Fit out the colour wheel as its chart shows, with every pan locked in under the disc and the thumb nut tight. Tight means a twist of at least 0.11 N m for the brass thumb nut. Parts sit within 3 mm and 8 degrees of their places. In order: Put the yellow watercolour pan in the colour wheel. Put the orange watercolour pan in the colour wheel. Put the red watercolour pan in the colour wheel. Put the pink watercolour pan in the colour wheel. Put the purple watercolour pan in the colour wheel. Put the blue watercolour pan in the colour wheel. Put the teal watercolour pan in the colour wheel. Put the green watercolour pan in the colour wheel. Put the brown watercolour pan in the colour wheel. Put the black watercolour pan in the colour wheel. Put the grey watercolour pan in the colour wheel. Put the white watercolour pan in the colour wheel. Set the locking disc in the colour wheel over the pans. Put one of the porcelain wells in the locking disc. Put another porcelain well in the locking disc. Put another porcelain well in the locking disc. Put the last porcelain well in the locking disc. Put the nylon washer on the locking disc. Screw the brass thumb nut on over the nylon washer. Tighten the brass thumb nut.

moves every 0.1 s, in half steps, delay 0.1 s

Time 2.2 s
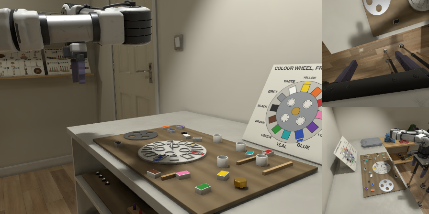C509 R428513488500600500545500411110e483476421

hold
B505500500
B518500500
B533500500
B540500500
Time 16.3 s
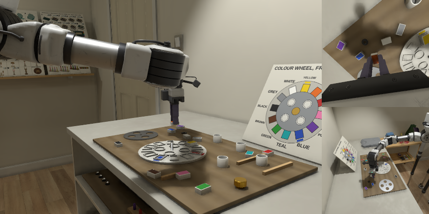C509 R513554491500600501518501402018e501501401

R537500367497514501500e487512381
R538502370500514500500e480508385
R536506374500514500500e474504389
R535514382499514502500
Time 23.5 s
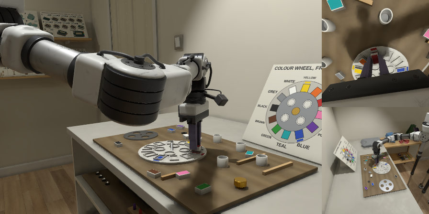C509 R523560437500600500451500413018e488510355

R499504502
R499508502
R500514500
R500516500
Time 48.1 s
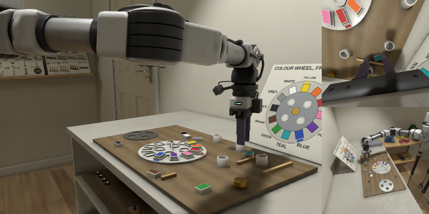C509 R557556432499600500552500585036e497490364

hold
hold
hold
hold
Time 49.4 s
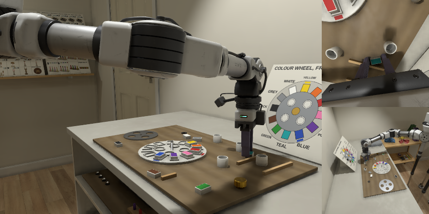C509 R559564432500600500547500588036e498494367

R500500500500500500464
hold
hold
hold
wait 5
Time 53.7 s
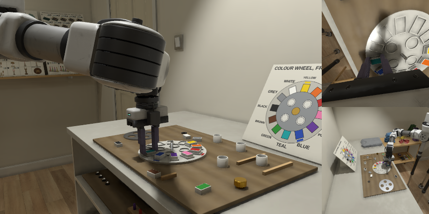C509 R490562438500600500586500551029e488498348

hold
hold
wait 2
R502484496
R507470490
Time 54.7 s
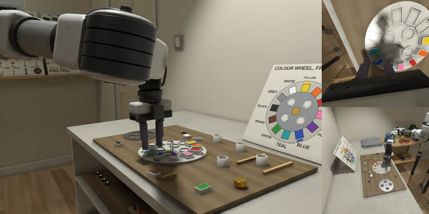C509 R493557431500600500585500552035e484494341

R558500390500496500500e431478426
R558500388500496500500
R559500386500496500500
R560500389500496500500
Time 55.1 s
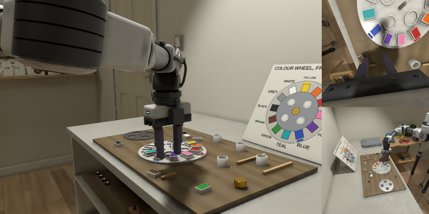C509 R505557409500600500584500555041e471490326

R557502392498496499500
R553506399498496499500e458488472
R542514424e474492484
R526520453500498500500
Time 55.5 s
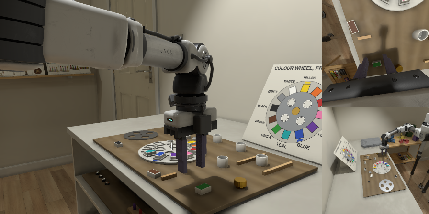C509 R516557388500600500582500557041e460488318

R511516481
hold
hold
hold
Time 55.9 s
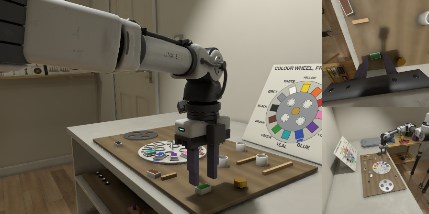C509 R520560381500600500582500558041e458489317

R500510500
R499518502
R499524502
R500520500
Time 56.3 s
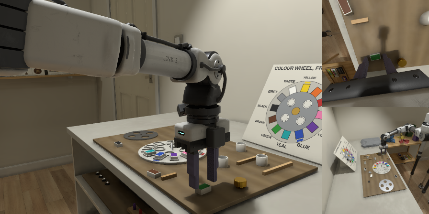C509 R520562382500600500582500558041e458490317

hold
R500504500
hold
R500500500500500500460
R500500500
hold
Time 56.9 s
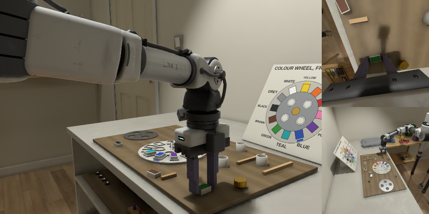C509 R519564382500600500582500558041e458491317

hold
hold
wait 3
R499476502
R496454509500502500500
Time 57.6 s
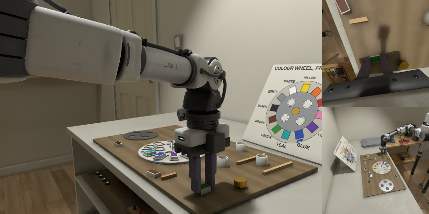C509 R519564382500600500582500558029e458491317

R479444541500510500500
R462454577500520500500e530480516
R448474608500528500500e549494532
R441490623500534500500e563506545
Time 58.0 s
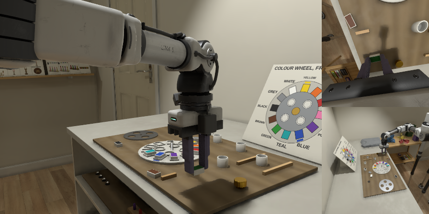C509 R516555389500600500585500552029e460488318

R435500631502536501500e572516558
R435500631502536501500
R436500629502536501500
R436502629499536502500
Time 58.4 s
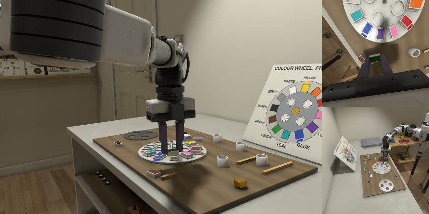C509 R504554414501600500595499530029e474490329

R437506627499534502500e580522603
R441512618500532500500
R458524586503524499500
R475534548502514501500
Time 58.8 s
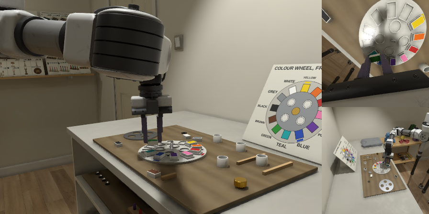C509 R491555439500600499600500508029e490494350

R492528518
hold
hold
hold
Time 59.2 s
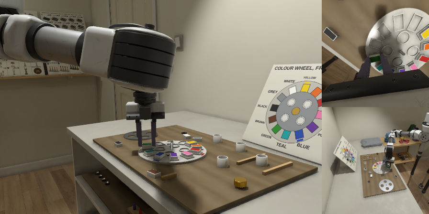C509 R488560446500600500600500501029e492499356

hold
R501504498
R501508498
R500514500
R500516500
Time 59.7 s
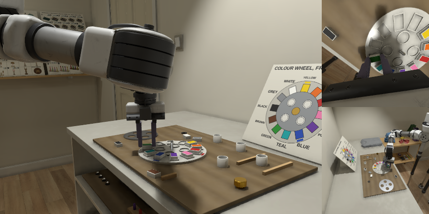C509 R488560446500600500600500501029e492499356

hold
R500504500
hold
hold
R500502500500500500514
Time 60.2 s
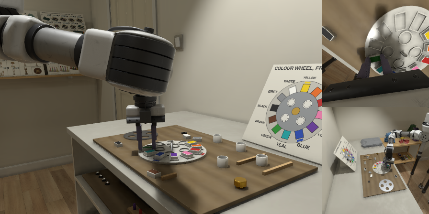C509 R488562446500600500600500501029e492500356

R500502500500500500506
hold
hold
hold
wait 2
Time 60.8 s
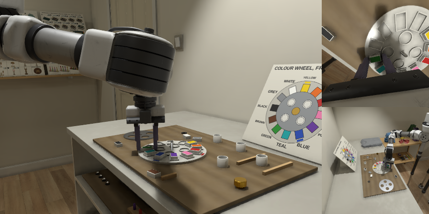C509 R488563446500600500600500501035e492500356

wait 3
R501482498
R501464489500496500500
R506462454500478500500
R511476415500458500495e457462416
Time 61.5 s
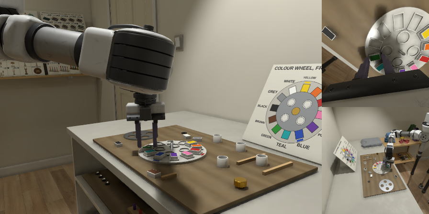C509 R488559445500600500600500502035e492498355

R517488382500444500500
R517496367500436500500
R519502363500432500505
R518508372498436499500
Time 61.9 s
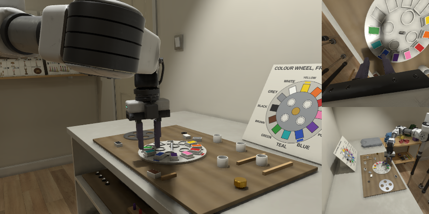C509 R491556424500600500593500536035e479492335

R513518405498452499500e424474436
R506526443499472502500
R503520475499488502500
R502508492498496499500
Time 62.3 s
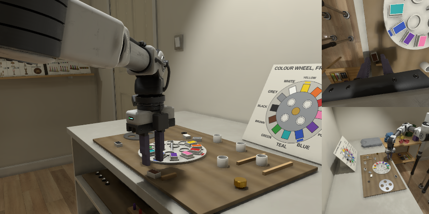C509 R493559404500600500576500565030e463487320

hold
hold
hold
hold
hold
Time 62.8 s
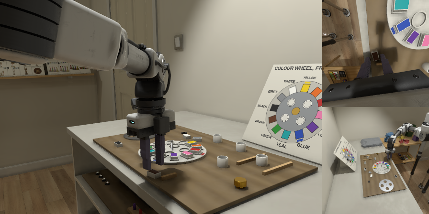C509 R494560403500600500574500567030e463487320

R500510500
R500520500
R500524500
R502518501
R500510500
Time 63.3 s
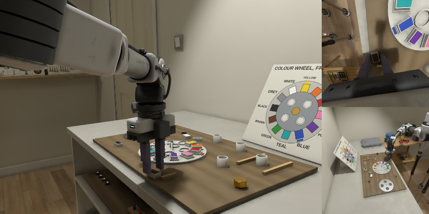C509 R494563403500600500575500567030e463489320

hold
R500502500
R500500500500500500470
hold
R500500500
hold
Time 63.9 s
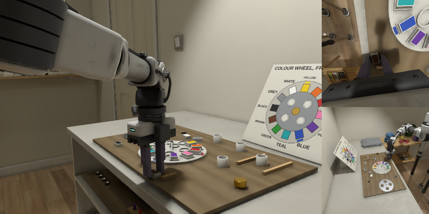C509 R494564403500600500575500567030e463489320

hold
hold
hold
hold
R499478502
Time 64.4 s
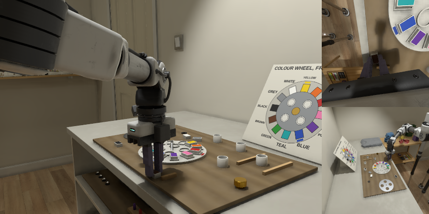C509 R494564403500600500575500567018e463489320

R500458509500498500500
R498448539500492500500
R495456573500486500500
R494474608500480500500
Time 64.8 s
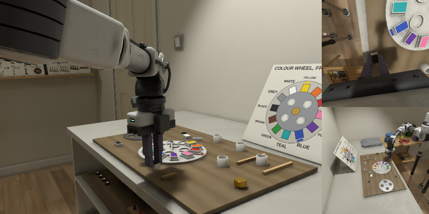C509 R494558406500600500573500568018e465487322

R493490625500478500500e603506601
R491498635502476501500e601510620
R491500635502476501500e590510625
R490504630502476501500e575512627
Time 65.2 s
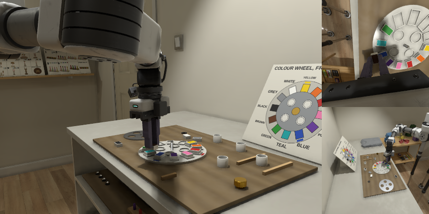C509 R492554430500600499562500578018e485487340

R492512622500478500500e562512619
R495524588501484498500
R497532549501490498500
R500524515
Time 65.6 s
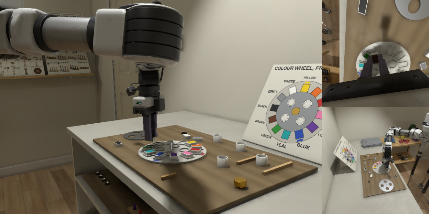C509 R490557453500600499550501586018e497490364

hold
R500502500
R500500500
hold
hold
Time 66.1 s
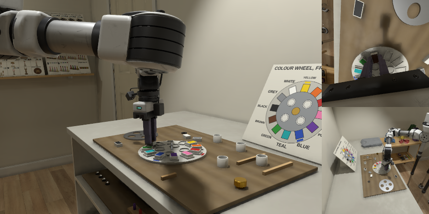C509 R490560455500600500549500587018e498492366

R500504500
R500510500
R500514500
R500512500
R500508500
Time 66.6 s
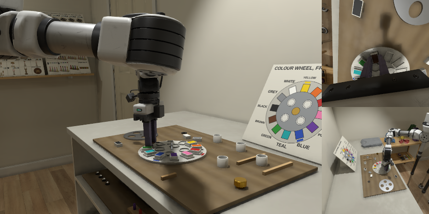C509 R490562455500600500549500587018e498493366

hold
hold
R500502500500500500515
R500502500500500500506
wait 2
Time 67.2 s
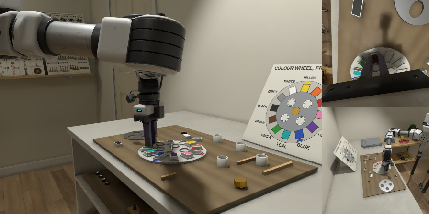C509 R490562455500600500549500587018e498493366

hold
hold
hold
hold
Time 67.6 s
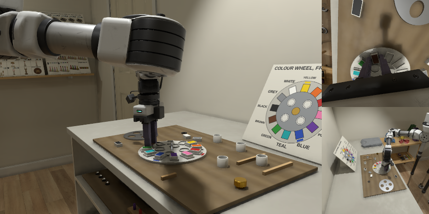C509 R490562455500600500549500587024e498493366

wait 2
R497482501
R489466506500506500500
R455466521500528500500
R416480538500550500506
R388494552500566500500e518522576
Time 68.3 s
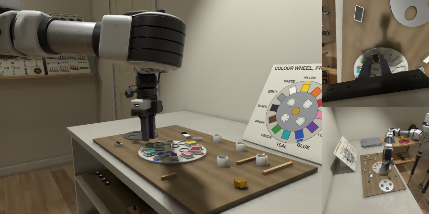C509 R487557457500600500555500584024e498492368

R383502554500570500500e515528591
R408516541501556503500e507530576
R442524526501536503500e500532547
R475520511
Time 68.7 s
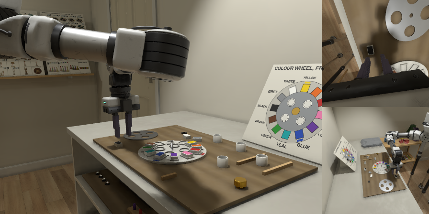C509 R466558466501600500585500553030e501497384

R492508503500506500500
hold
hold
R500500500
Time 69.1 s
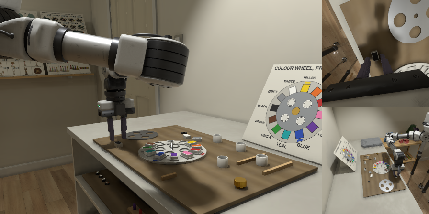C509 R463560468500600500589500546030e501500386

R500506500500498500500
R500514500500496500500
R500520500500496500500
R500520500
R500516500
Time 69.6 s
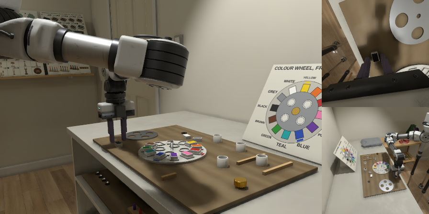C509 R463562468500600500588500548030e501501386

hold
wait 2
R500500500500500500470
hold
hold
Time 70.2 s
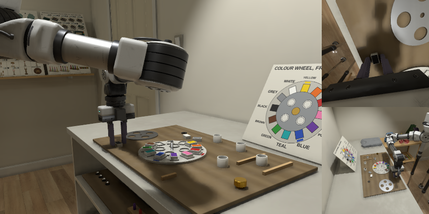C509 R463564468500600500588500548030e500502386

hold
hold
hold
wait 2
R503482499
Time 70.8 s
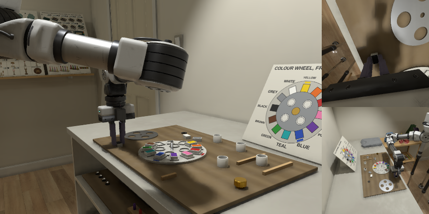C509 R463565468500600500588500548018e500502386

R508466497
R534456494500498500500
R564462490
R594476486500498500500
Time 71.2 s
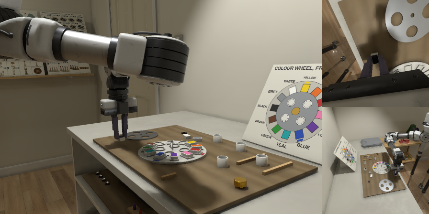C509 R467558467500600500587500549018e501499385

R610492482500498500500e495478449
R616502483500496500500e494482455
R607508483e494488464
R578516488
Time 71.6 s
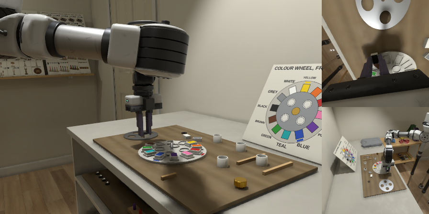C509 R488556464499600500586501551018e500495375

R548522491
R521518497
hold
hold
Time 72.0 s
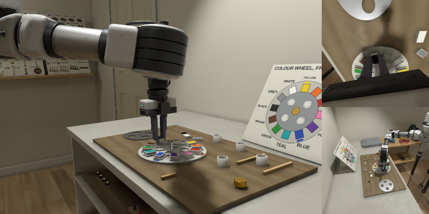C509 R497560462500600500586500551018e499495372

hold
R498502499
R498508499
R498514499
R500516500
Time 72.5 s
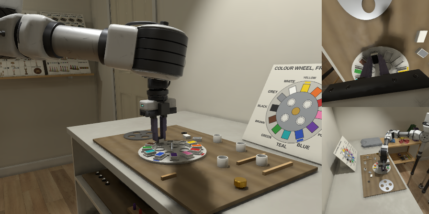C509 R497560462500600500586500551018e499496372

hold
hold
hold
R500500500500498500515
R500502500500498500506
